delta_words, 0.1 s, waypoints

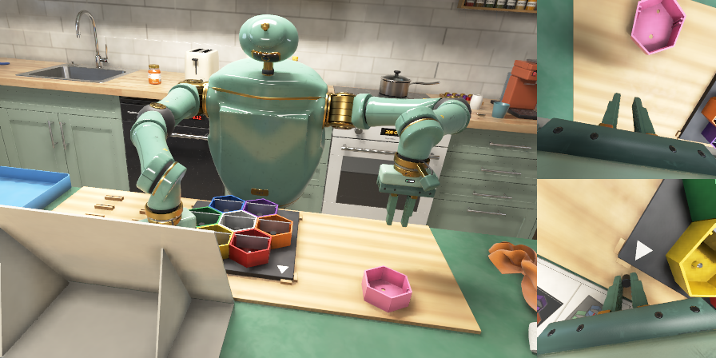R -176 505 614, 0 100 0, 79 0 61, 15. L 312 415 710, 0 100 0, -99 0 13, 22. Base. Camera 531, 3 42 91, 100 -6 0

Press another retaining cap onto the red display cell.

R right 2 up 17 away 1 tipaway 0 close 15 L right 0 tipaway 0 B500500500
